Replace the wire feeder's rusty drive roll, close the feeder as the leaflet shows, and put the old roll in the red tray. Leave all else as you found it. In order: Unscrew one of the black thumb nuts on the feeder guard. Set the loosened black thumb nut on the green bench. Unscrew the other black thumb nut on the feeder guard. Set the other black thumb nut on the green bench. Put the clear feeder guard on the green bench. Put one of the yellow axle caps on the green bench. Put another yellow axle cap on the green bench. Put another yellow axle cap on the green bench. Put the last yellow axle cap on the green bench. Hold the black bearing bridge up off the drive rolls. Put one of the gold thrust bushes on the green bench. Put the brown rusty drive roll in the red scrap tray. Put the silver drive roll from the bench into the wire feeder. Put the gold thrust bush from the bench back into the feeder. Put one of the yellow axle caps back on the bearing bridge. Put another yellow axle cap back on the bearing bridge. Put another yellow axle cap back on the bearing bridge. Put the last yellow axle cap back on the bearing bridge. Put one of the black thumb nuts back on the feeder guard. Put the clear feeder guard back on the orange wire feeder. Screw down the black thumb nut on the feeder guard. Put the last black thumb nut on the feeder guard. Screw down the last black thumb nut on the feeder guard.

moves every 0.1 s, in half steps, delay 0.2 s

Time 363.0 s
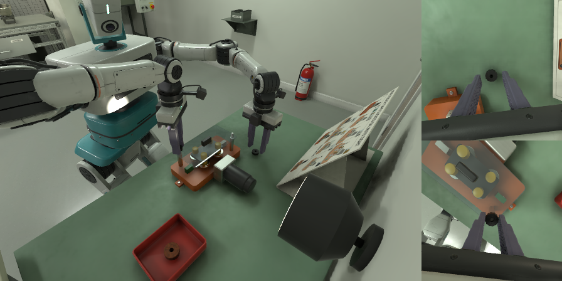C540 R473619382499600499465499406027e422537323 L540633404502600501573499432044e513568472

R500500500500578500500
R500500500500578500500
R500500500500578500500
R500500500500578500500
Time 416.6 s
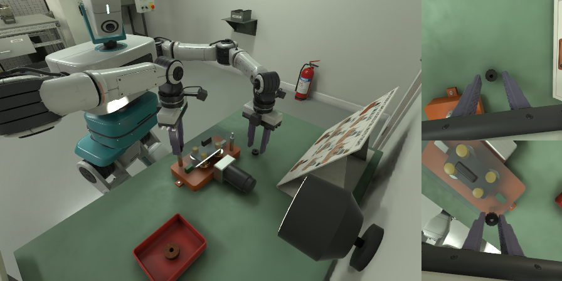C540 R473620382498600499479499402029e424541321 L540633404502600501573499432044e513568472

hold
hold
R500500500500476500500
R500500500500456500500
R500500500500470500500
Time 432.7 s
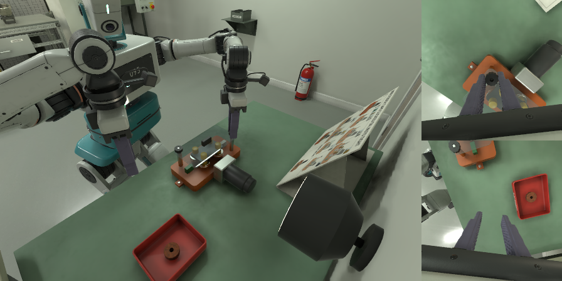C540 R449596343499600499537499407041e385550306 L517614401502600500507499400026e513560474

L502500502500530500500
L502500502500530500500
L502500502500526500500
L502500502500516500500
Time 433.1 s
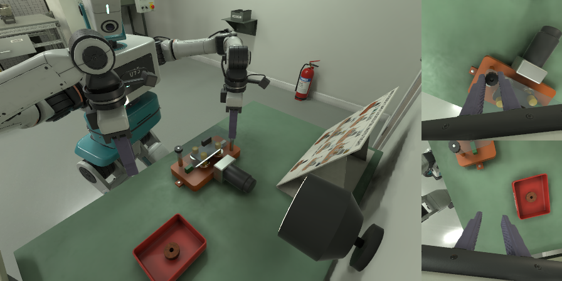C540 R449596343499600499537499407041e385550306 L517614401502600499484499401026e513560474

hold
hold
L502500502500506500500
L502500502500536498500
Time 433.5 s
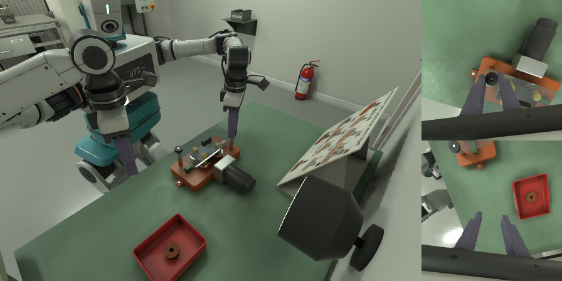C540 R449596343499600499537499407041e385550306 L518614401501600499477499403026e513561474

L502500502500564498500
L502500502502576500500
L502500502502578500500
L502500502500578500500
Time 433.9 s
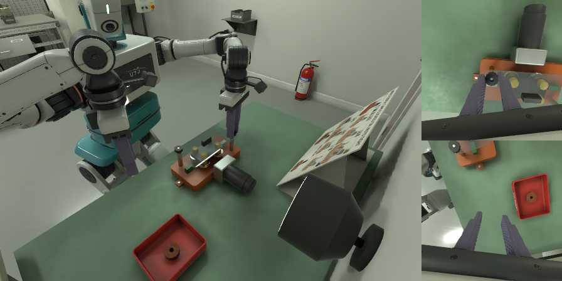C540 R449596343499600499537499407041e385550306 L518614400501600499440500420026e513561474

L502500502500578498500
L502500502500578498500
L502500502500578500500
L502500502502578500500
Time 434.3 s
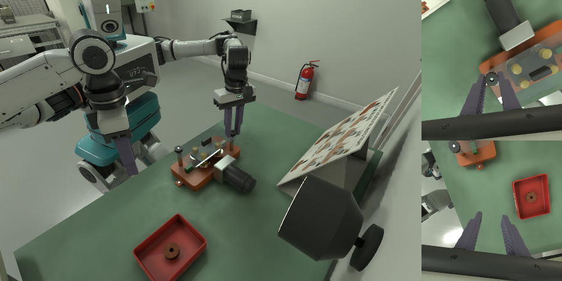C540 R449596343499600499537499407041e385550306 L518614398500600498405500468026e513562474

L502500502502578498500
L502500502500578498500
L502500502500578500500
L502500502502578500500
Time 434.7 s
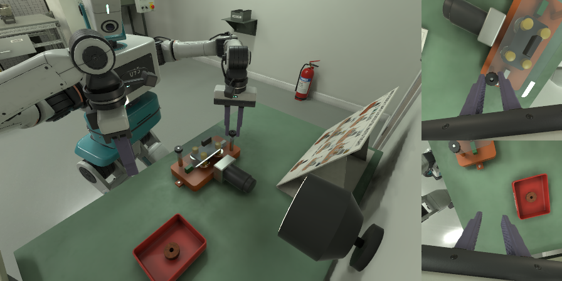C540 R449596343499600499537499407041e385550306 L517614397499600498404500528026e513563474

L502500502502578498500
L502500502500578498500
L502500502500578500500
L502500502502578500500
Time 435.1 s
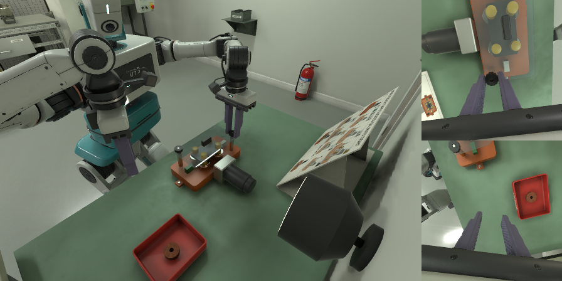C540 R449596343499600499537499407041e385550306 L516614397499600499436500577026e513564473

L502500502502578498500
L502500502500578498500
L502500502500578500500
L502500502502578500500
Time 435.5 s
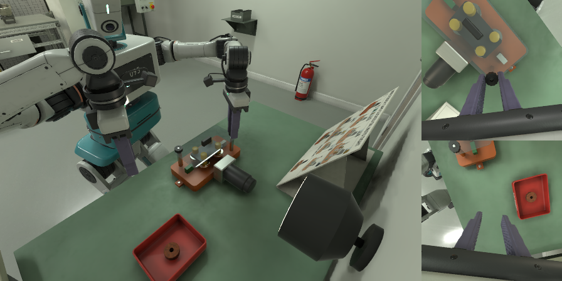C540 R449596343499600499537499407041e385550306 L514614397499600500491500600026e513565473

L502500502500578498500
L502500502500578498500
L500500502502578500500
L500500502502578500500
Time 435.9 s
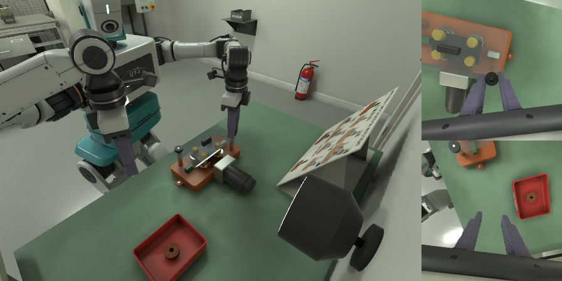C540 R449596343499600499537499407041e385550306 L514614398499600500549500587026e514565473

L500500502502558498500
L502500502502526498500
hold
hold
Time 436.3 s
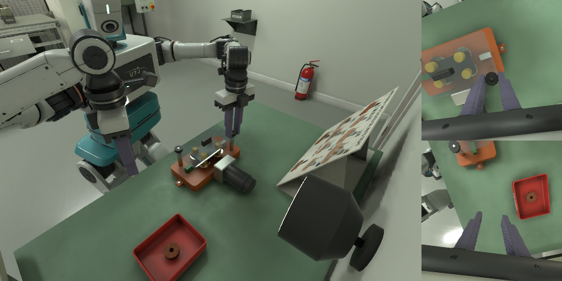C540 R449596343499600499537499407041e385550306 L513614399499600501580500560026e514565473

L500500500500500500515
hold
hold
hold
hold
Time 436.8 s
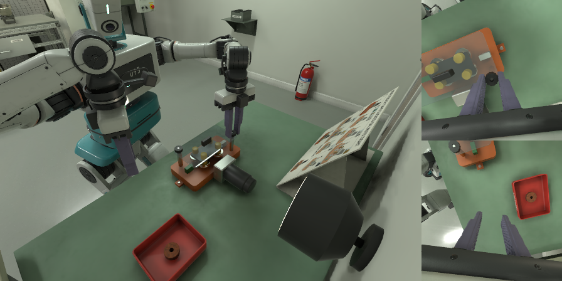C540 R449596343499600499537499407041e385550306 L513614399499600501581500559026e514566473

hold
hold
hold
L500500500500488500500
L500500500500446500500
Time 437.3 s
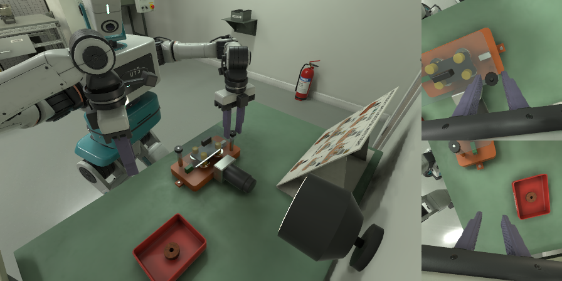C540 R449596343499600499537499407041e385550306 L513614399499600501580500559041e513565473

L500500500500404500500
L500500500500386500500
L500500500498384500500
L500500498498384500500
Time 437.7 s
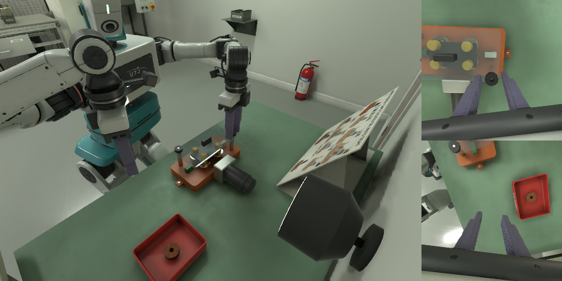C540 R449596343499600499537499407041e385550306 L514614398499600501531500595041e513565473

L500500500500384500500
L500500500500382500500
L500500500498382500500
L498500500498384500500
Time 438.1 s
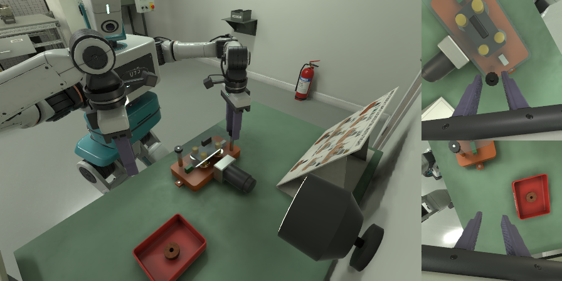C540 R449596343499600499537499407041e385550306 L515614397500600499445500583041e513565473

L498500502500384502500
L500500502500384502500
L500500500500384500500
L500500500500384500500
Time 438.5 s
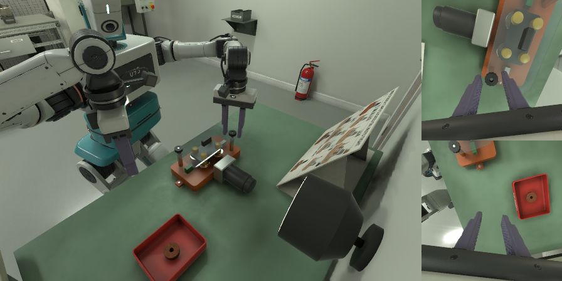C540 R449596343499600499537499407041e385550306 L517614397500600499400500509041e513564473

L500500500500396500500
L500500500500438500500
L500500500
L500500500500498498500
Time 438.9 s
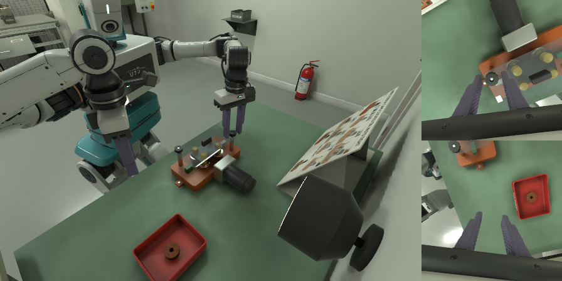C540 R449596343499600499537499407041e385550306 L518614399501600499419500441041e513563473

hold
hold
L502500500500500500497
hold
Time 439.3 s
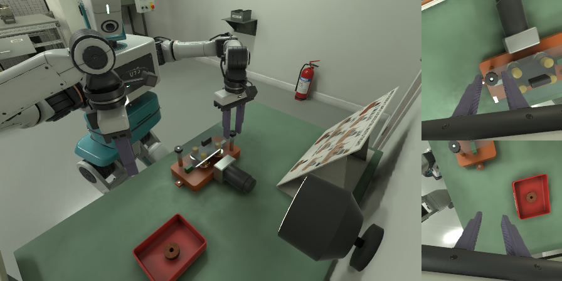C540 R449596343499600499537499407041e385550306 L518614399502600499420501441041e513563473

L500500500
hold
L500500500500500500497
hold
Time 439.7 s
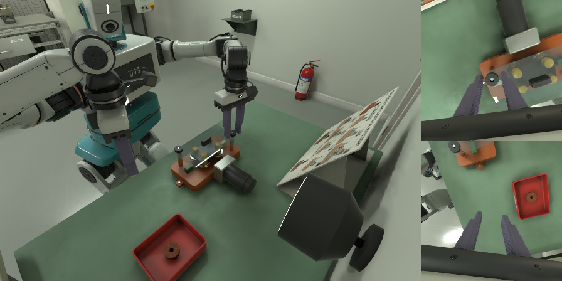C540 R449596343499600499537499407041e385550306 L518614399502600499420501441038e513563473

L500500500500500500497
hold
L500500500500500500497
hold
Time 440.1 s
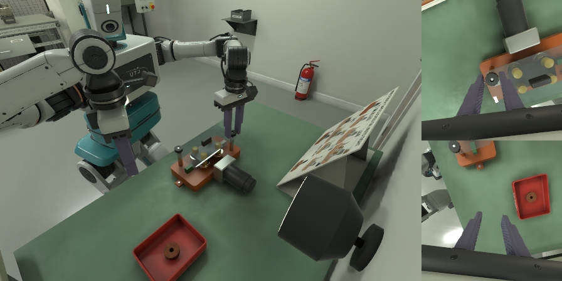C540 R449596343499600499537499407041e385550306 L518614399502600499420501440032e513563473

L500500500500500500497
hold
L500500502500500500497
hold
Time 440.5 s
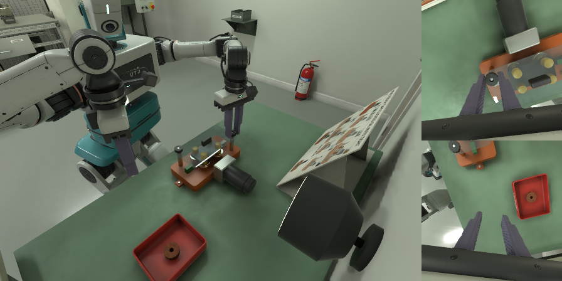C540 R449596343499600499537499407041e385550306 L518614399502600499420500441026e513563473

hold
hold
L500500500
L500500500500500500497
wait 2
L500500500500508500500
L500500500500536500500
L500500500500564500500
L500500500500576500500
L500500500500578500500
